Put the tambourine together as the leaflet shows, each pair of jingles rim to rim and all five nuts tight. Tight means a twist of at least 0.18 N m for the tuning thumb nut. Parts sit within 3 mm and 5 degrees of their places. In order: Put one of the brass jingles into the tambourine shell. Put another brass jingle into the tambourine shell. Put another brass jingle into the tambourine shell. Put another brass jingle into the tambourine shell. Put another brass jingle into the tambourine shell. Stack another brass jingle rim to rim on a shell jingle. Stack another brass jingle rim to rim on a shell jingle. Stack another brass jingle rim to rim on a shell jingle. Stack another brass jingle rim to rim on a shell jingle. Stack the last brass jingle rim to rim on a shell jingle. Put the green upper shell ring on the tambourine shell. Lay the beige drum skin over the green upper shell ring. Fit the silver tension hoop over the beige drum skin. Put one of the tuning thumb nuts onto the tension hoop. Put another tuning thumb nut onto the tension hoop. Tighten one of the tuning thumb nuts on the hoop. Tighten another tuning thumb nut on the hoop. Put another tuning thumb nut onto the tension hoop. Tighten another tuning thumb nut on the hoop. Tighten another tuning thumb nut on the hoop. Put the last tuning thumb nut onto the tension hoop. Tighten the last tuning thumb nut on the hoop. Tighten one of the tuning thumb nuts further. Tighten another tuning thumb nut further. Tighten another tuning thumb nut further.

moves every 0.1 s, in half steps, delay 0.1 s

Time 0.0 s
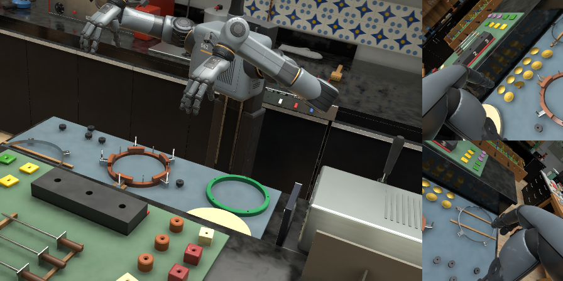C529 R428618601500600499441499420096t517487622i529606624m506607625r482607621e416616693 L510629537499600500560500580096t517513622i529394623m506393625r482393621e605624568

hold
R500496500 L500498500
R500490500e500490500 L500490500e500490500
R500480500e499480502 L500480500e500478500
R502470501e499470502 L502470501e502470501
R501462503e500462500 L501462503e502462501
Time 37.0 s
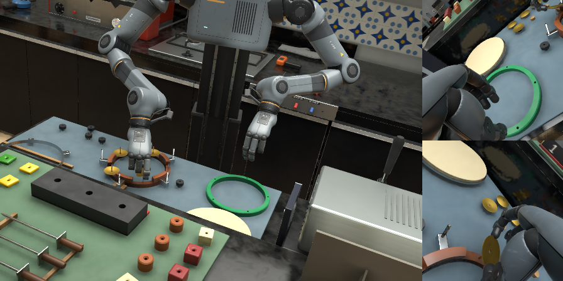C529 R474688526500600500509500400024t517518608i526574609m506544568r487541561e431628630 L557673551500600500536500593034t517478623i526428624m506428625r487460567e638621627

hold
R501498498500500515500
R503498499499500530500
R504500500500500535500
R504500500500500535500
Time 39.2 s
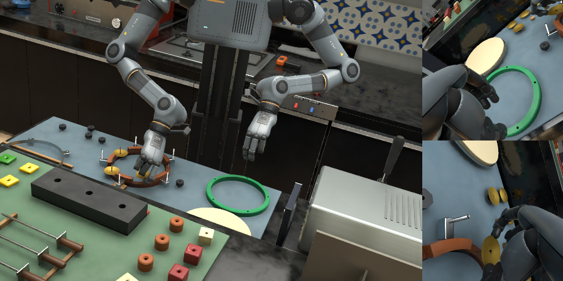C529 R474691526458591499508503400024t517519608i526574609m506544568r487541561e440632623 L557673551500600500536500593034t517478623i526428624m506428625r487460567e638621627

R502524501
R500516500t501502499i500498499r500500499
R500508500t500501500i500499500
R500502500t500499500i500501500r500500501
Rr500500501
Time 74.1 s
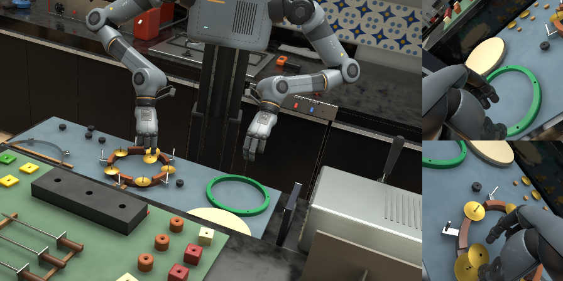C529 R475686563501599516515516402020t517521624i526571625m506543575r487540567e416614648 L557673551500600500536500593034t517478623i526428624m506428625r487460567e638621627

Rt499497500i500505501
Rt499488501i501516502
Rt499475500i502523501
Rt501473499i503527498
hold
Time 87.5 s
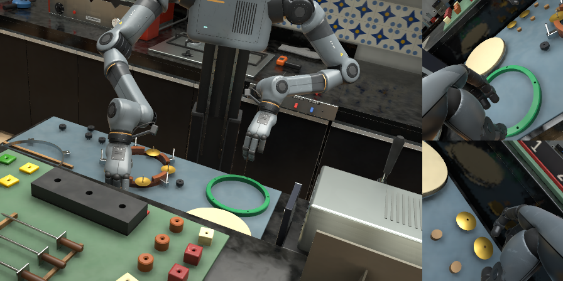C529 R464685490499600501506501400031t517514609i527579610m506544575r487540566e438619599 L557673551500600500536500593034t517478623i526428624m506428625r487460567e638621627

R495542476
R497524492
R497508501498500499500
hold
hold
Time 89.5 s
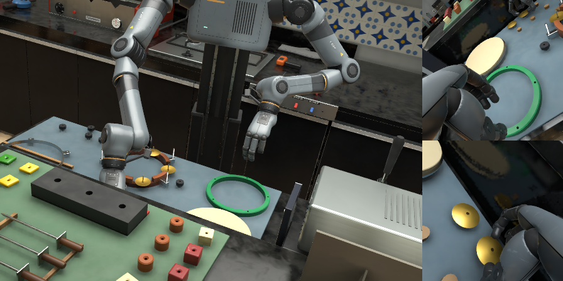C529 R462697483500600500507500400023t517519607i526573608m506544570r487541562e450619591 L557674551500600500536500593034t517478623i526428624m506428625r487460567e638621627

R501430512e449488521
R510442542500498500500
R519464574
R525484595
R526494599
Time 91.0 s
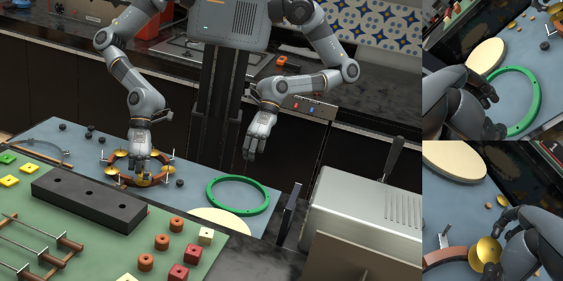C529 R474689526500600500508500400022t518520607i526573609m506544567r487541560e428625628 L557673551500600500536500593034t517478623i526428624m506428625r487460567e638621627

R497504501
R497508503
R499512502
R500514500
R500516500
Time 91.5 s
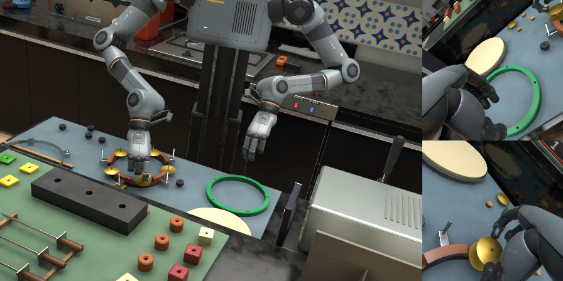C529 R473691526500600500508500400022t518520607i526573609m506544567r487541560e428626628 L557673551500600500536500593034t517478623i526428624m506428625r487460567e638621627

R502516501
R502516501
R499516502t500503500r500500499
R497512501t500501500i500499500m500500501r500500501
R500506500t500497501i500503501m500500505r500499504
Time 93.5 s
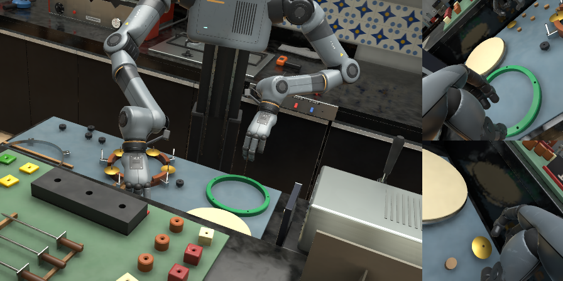C529 R478685483500600501522501402031t517513609i527579611m506544575r487540566e447616589 L557673551500600500536500593034t517478623i526428624m506428625r487460567e638621627

R501538474497498501500
R500522491
hold
R497502501
hold
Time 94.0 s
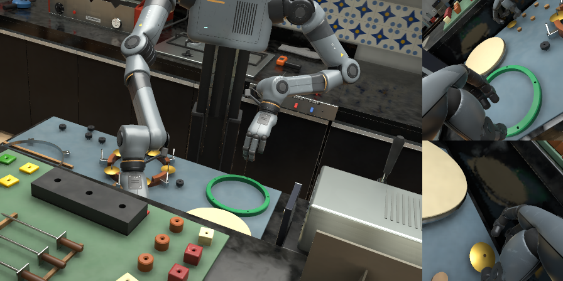C529 R479693476500600500524500403031t517513609i527579611m506544575r487540566e459613582 L557674551500600500536500593034t517478623i526428624m506428625r487460567e638621627

hold
hold
hold
R501512503
R501524503
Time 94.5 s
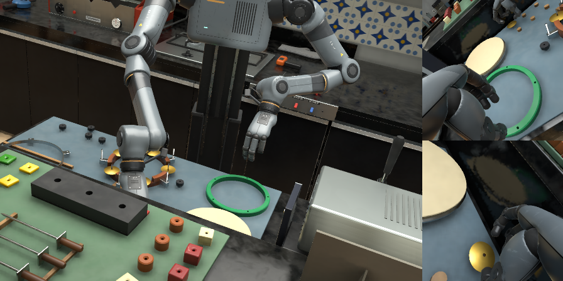C529 R479694476500600500524500403031t517513609i527579611m506544575r487540566e460613582 L557674551500600500536500593034t517478623i526428624m506428625r487460567e638621627

R502524501
R501518498t500503498i500497498
R500512500t500508498i499492498
R500506500t500510499i499492499
Rt500503499i500498499m500500499r500500499
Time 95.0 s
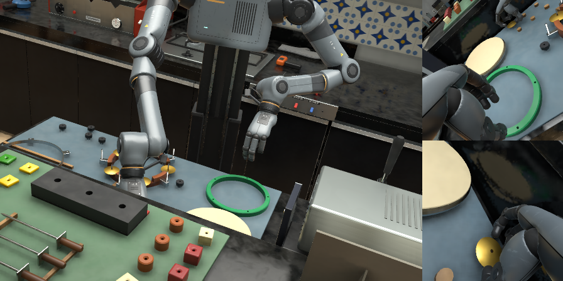C529 R479699476500600500524500403026t517517608i527575609m506544575r487540566e466613580 L557674551500600500536500593034t517478623i526428624m506428625r487460567e638621627

Ri500499499m500500497r500500497
Ri500498499
R500500500m500500497r500500497
R500484500m500500497r500500497
R499462502
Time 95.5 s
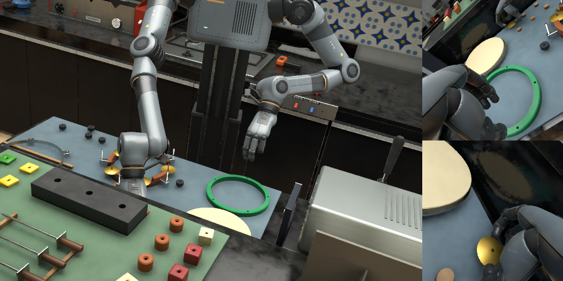C529 R479698476500600500524500403025t517518608i527575609m506544571r487540563e464613581 L557674551500600500536500593034t517478623i526428624m506428625r487460567e638621627

R499438506500494500500m500500497r500501498
R502426516501490498500
R508442550501484498500
R515468584500478500500e409510562
R518486602501476498500
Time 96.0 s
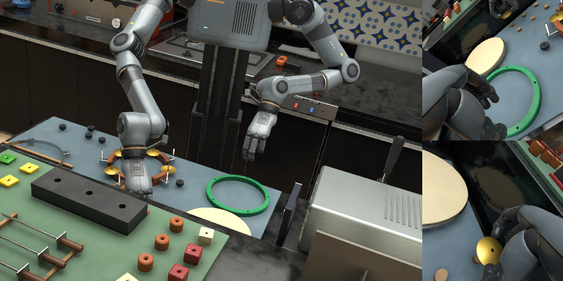C529 R480684481500600500531500405025t517518608i527575609m506544568r487541560e448614588 L557674551500600500536500593034t517478623i526428624m506428625r487460567e638621627

R520496607503474499500t501503499i500497499m500501499r500501499
R521502606503474499500
R521502606501474498500
R521502606501476498500
R521502606503476499500
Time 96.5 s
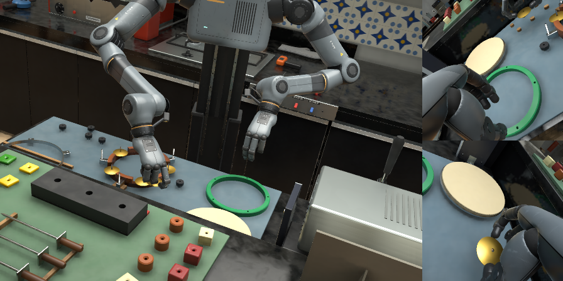C529 R484682509500600499552499415025t517518607i527575609m506545567r487542559e429616607 L557673551500600500536500593034t517478623i526428624m506428625r487460567e638621627

R521502606503474499500
R520504603503474499500
R518512596503478499500
R516522582503480499500
R513530559501484498500
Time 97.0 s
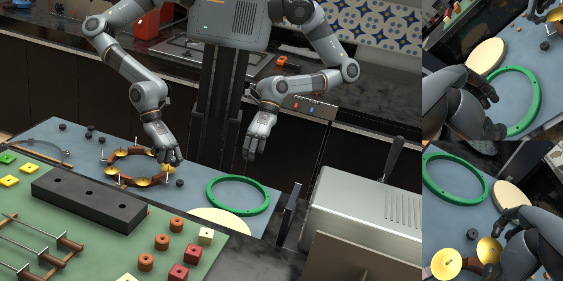C529 R490683537499600499570500428025t517518607i527575609m506545567r487542559e419614622 L557673551500600500536500593034t517478623i526428624m506428625r487460567e638621627

R508528536501490498500
R503516517
R500506504
hold
hold
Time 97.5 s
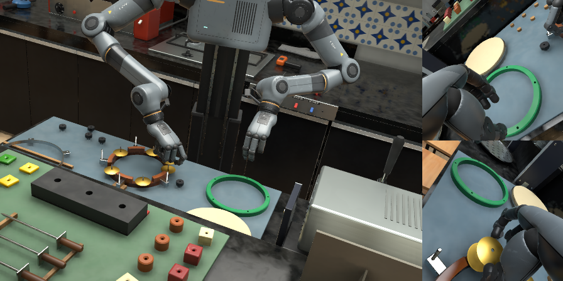C529 R491689546500600500575500434025t517518607i527575609m506545567r487542559e417614626 L557673551500600500536500593034t517478623i526428624m506428625r487460567e638621627

R502502501503500499500 L500502500
R501504503503500497500 L500504500
R500506500503500497500 L500506500
R500508500 L500508500
R500510500501500498500 L500508500
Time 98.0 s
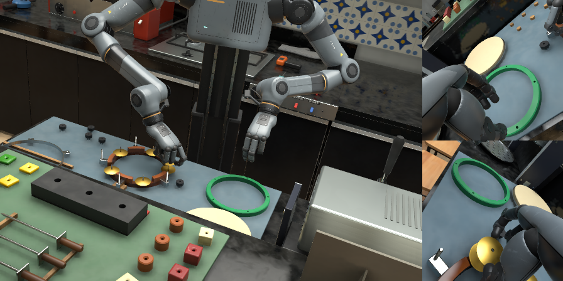C529 R492690546502600502575500434025t517518607i527575609m506545567r487542559e418614625 L557675551500600500536500593034t517478623i526428624m506428625r487460567e638621627

R500514500 L500508500
R502514501 L500508500
R502516501 L502508501
R499518502 L502510501
R499516502t500503500 L500510500
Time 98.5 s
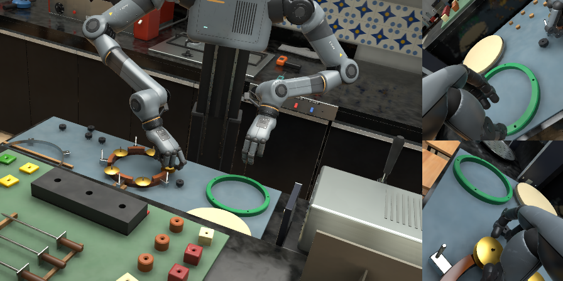C529 R492694546502600502575500434025t517518607i527575609m506545567r487542559e419615625 L557677551500600500536500593034t517478623i526428624m506428625r487460567e638622628

R500512500t500501500i500498500m500499502r500499502 L500510500
Rt500498501i500502501m500499505r500499505 L500512500
Rt500496502i500504502m500500506r500499506 L500514500
R500496500t500497500i500503500m500500506r500499505 L500514500
R500480500t500494504i500506504 L500512500
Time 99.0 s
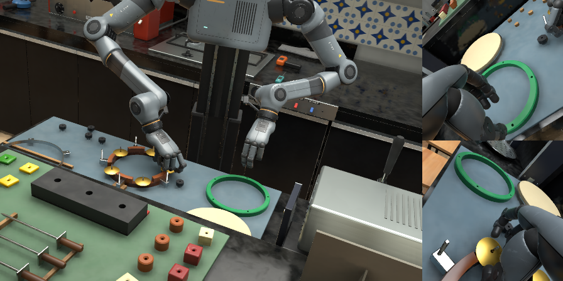C529 R492696546502600502575500434028t517516609i527577610m506544573r487541565e420616625 L557680551501600500536500593034t517478623i526428624m506428625r487460567e637623628

R500458500i500504504 L500512500
R498434499500504500500 L500514500
R493418501500508500500 L500514500
R470420513501512503500t500500501 L500512500
R443432525501514503500 L500510500
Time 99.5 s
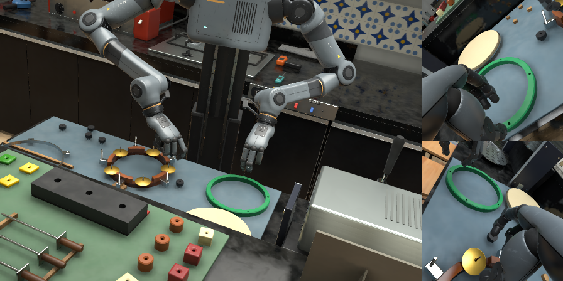C529 R490680547502600502573499431035t517511612i527582614m506544575r487540567e415611627 L557684550500600500536500593034t517478623i526428624m506428625r487460567e636624629

R419460534500516500500 L499510502
R405486541500518500500 L499510502
R398498542500518500500 L500510500
R398500542499516502500 L500508500
R400502543499516502500 L501508498
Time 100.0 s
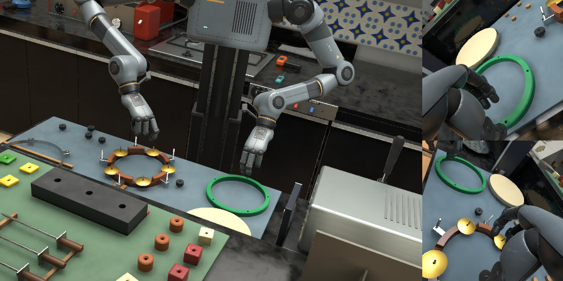C529 R466672557502600501561500421035t517511613i527582614m506544575r487540567e405592642 L557687551501600500536500593034t517478623i526428624m506428625r487460567e635624629

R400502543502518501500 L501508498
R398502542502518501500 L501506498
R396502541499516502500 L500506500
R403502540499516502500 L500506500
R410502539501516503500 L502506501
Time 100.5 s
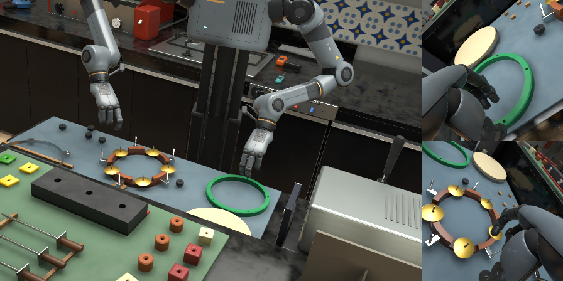C529 R438672568501600500548500412035t517511613i527582614m506544575r487540567e403568652 L557689550500600500536500593034t517478623i526428624m506428625r487460567e634625629

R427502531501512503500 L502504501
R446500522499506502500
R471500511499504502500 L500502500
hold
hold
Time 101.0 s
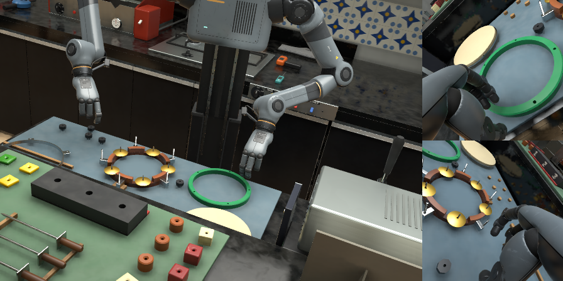C529 R424672574500600500541500409035t517511613i527582614m506544575r487540567e404560656 L557690551500600500536500593034t517478623i526428624m506428625r487460567e634625630

hold
L478500510
L455500522500502500500
L439506529
L433514531500502500500e462528502
L455528522e471520500
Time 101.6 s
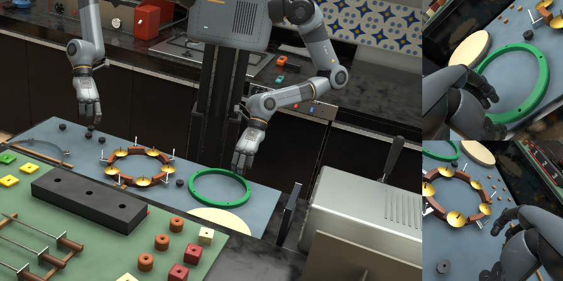C529 R424672574500600500540500409035t517511613i527582614m506544575r487540567e404560656 L549690554500600500537500593034t517478623i526428624m506428625r487460567e629629630

L483538508t500497500i500502500m500503500
L500530500t500495500i500504500m500505500
L504514500i500504500m500505500
Lt499500500i500499500m500501500
L500500500t500493499i500503500m500504499r500500499
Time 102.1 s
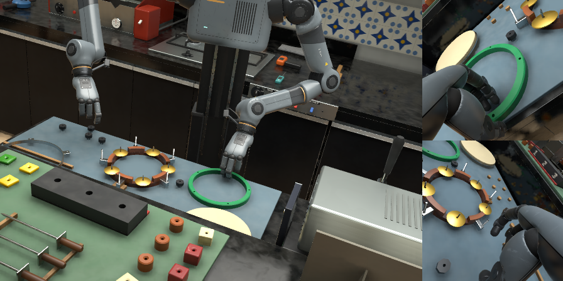C529 R424672574500600500540500409035t517511613i527582614m506544575r487540567e404560656 L543697557501600500537500593026t517474623i525432624m506432625r487460567e624633631

Lt500499500i500502500m500503500r500500499
Lt500497500i500504500m500505500r500499500
Lt500498500i500504500m500504500r500500501
Lt500497500i500504500m500505500
Lt500497500i500505500m500505500
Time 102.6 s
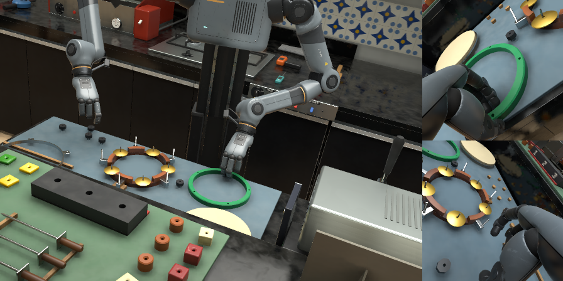C529 R424672574500600500540500409035t517511613i527582614m506544575r487540567e404560656 L543697557500600500537500593018t517471623i525435625m506437625r487460567e624633631

Lt500497500i500505500m500505500
Lt500501500i500505500m500501500
Li500505500m500500499
Lt500498500i500501500m500502499
Lt501486496i500505498m500507497r500500498
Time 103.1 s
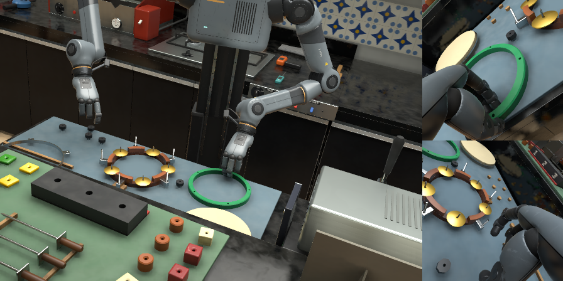C529 R424672574500600500540500409035t517511613i527582614m506544575r487540567e404560656 L543697557500600500537500593013t517471624i525441625m506441625r487460567e624633631

Lt503474491i499510496m500512495r500500497
Lt504469487i499514494m500515493r500500497
Lr500500497
L500496500499500502500i499514494r500500497
L499482502492500503500r500500497
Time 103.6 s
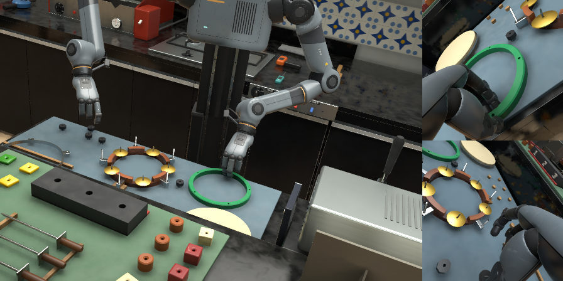C529 R424672574500600500540500409035t517511613i527582614m506544575r487540567e404560656 L543697557500600500537500593008t516467623i524442624m506443624r487460563e624633631

L501462503484500506500r500500497
L502440505481500509500t503478492i499512495m500512494r500500497
L498422505483500508500t503481494i499512496
L479424508489500504500t503480493i499513495r500499498
L456440511t503477491i499514494m500514493r500499498e482514492
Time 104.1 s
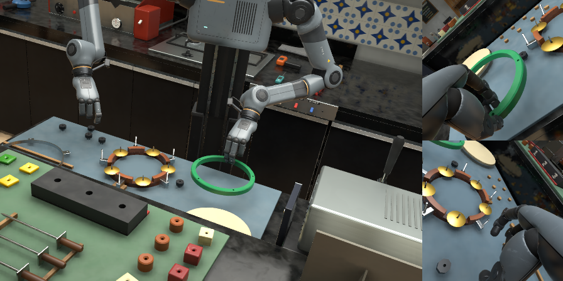C529 R424672574500600500540500409035t517511613i527582614m506544575r487540567e404560656 L541681558494599486537515592009t517467623i525441625m506443625r487460559e627630637

L433466514t503474489i499516493m500515492e456530485
L414488516t503472488r500499499e436538487
L408500520e427538487
L407500522r500498499e424534488
L410498521499498502500e424528488
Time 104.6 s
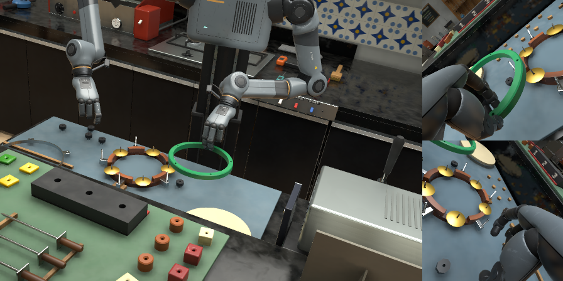C529 R424672574500600500540500409035t517511613i527582614m506544575r487540567e404560656 L519677563495599486537515592008t517466623i525441625m506443625r486458557e610640633

L410498519
L410500519
L410500521
L410500521
L410500519e426502484
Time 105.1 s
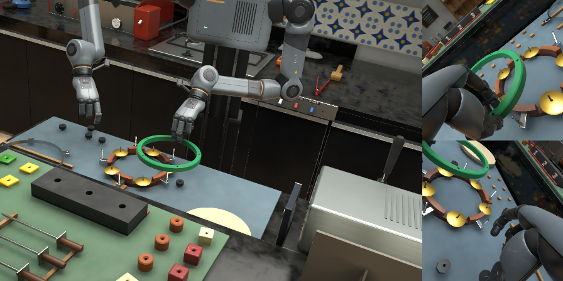C529 R424672574500600500540500409035t517511613i527582614m506544575r487540567e404560656 L496677567494599486536515592008t517466623i525441625m506443625r486457556e593644631

L414504521e429498483
L424512518e439496475
L451526511e469496466
L480532504499500502500e492498474
L497522501e500500489
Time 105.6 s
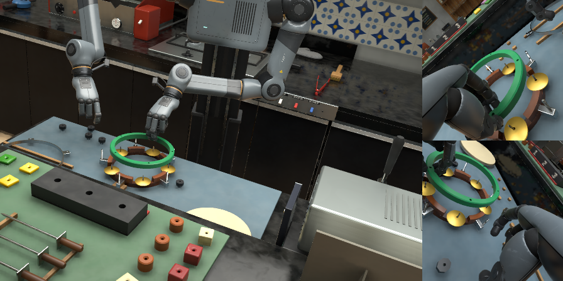C529 R424672574500600500540500409035t517511613i527582614m506544575r487540567e404560656 L477681572495599486536515592008t517466623i525441625m506443625r486457556e576643625

Lt504473489i499517493m500516491
hold
hold
L497500501501502498500e497498492
L497500503502504495500e497498483
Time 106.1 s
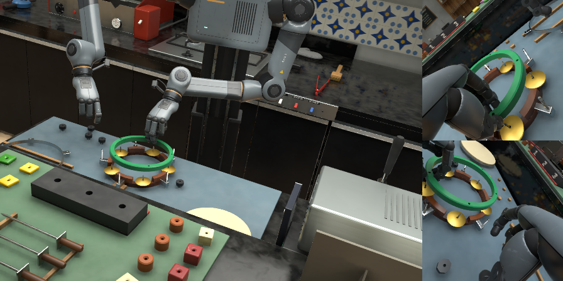C529 R424672574500600500540500409035t517511613i527582614m506544575r487540567e404560656 L477683572494599486536515592008t517466623i525441625m506443625r486457556e576643623

L497506503e498498479
L497512503502502496500e500498480
L501510503
hold
hold
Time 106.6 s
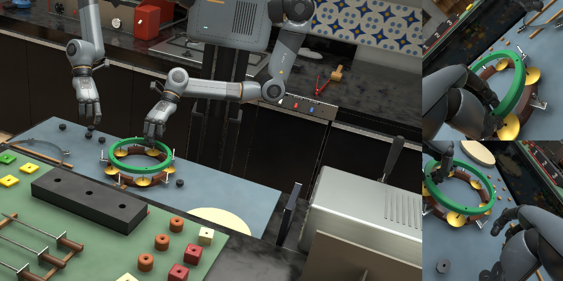C529 R424672574500600500540500409035t517511613i527582614m506544575r487540567e404560656 L476685572497599488539512591008t517466623i525441625m506443625r486457556e575643619

hold
L500500500
L500502500500502500500
L498502499
L500502500
L500502500501500503500
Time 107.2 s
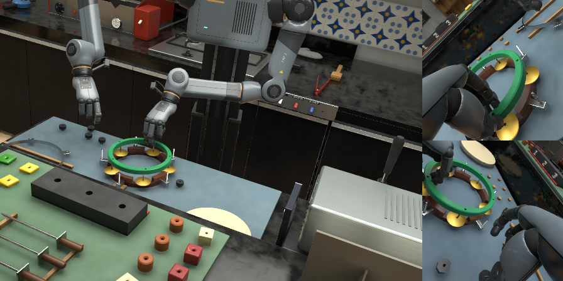C529 R424672574500600500540500409035t517511613i527582614m506544575r487540567e404560656 L476685572497599488539512591008t517466623i525441625m506443625r486457556e575643619

L500504500
L500504500
L502506501
L502506501
L500508500
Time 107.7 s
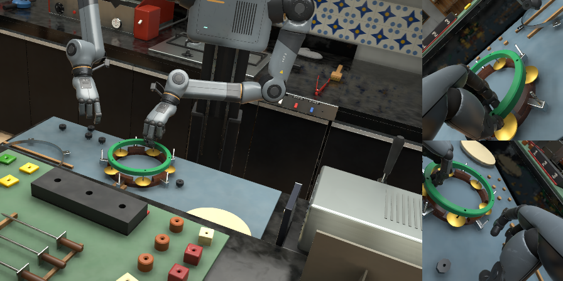C529 R424672574500600500540500409035t517511613i527582614m506544575r487540567e404560656 L476686572496599489539512591008t517466623i525441625m506443625r486457556e576643619

L500512500
L502498501
hold
hold
hold
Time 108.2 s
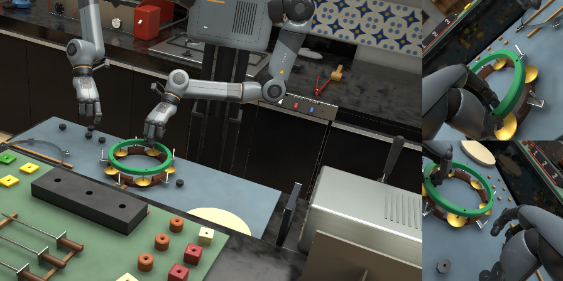C529 R424672574500600500540500409035t517511613i527582614m506544575r487540567e404560656 L476686573496599489539512591008t517466623i525441625m506443624r486457556e576643619

hold
hold
L500498500
L500494500
L500492500
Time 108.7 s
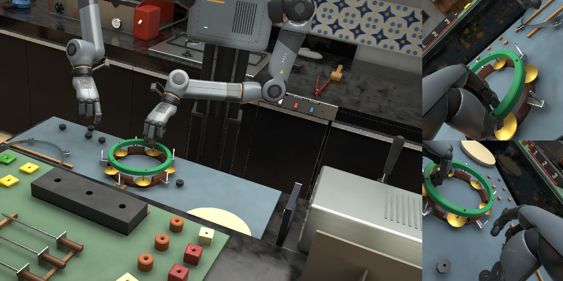C529 R424672574500600500540500409035t517511613i527582614m506544575r487540567e404560656 L476686573496599489539512591008t517466623i525441625m506443624r486457556e576643619

L500494500
hold
hold
hold
L503500499500504500500
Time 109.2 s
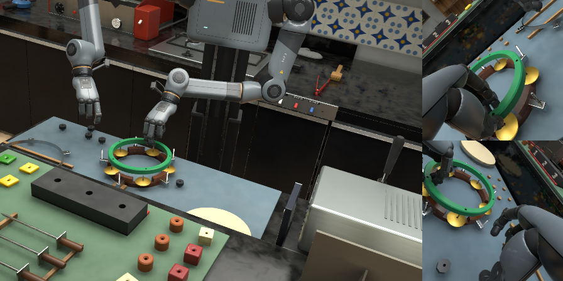C529 R424672574500600500540500409035t517511613i527582614m506544575r487540567e404560656 L476685573496599489539512591008t517466623i525441625m506443624r486457556e576643619

L506500496500508500500
L508500497500510500500
L505500498500508500500
L503502499t503474489m500516491
L503504499
